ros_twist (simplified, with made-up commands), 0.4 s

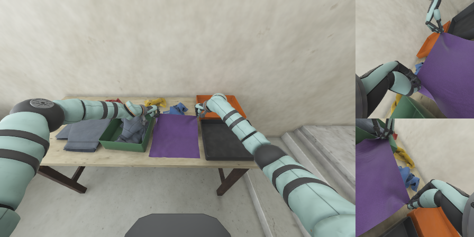R 655 -123 927, 8 3 -100, 88 47 8, 0, tips 12 34 106, 15 42 105, 4 38 106. L 650 127 926, 24 -19 -95, -75 58 -31, 0, tips 11 -35 103, 17 -45 105, 3 -47 105. Base. Head 0 40. Camera 117 0 1429, 71 0 -70, 0 -100 0

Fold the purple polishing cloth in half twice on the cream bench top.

right_twist: {linear: {x: -0.007, y: 0.002, z: 0.013}, angular: {x: 0.00, y: 0.00, z: 0.11}}
right_gripper: {position: 0.000}
right_thumb: {thumb_x: 0.000, thumb_y: 0.000, thumb_z: 0.000}
right_index: {index_x: 0.000, index_y: 0.000, index_z: 0.000}
right_middle: {middle_x: 0.000, middle_y: 0.000, middle_z: 0.000}
left_twist: {linear: {x: -0.005, y: -0.001, z: 0.013}, angular: {x: 0.03, y: 0.03, z: -0.10}}
left_gripper: {position: 0.000}
left_thumb: {thumb_x: 0.000, thumb_y: 0.000, thumb_z: 0.000}
left_index: {index_x: 0.000, index_y: 0.000, index_z: 0.000}
left_middle: {middle_x: 0.000, middle_y: 0.000, middle_z: 0.000}
cmd_vel: {linear: {x: 0.000, y: 0.000}, angular: {z: 0.000}}
head: {pan: 0.00, tilt: 0.00}
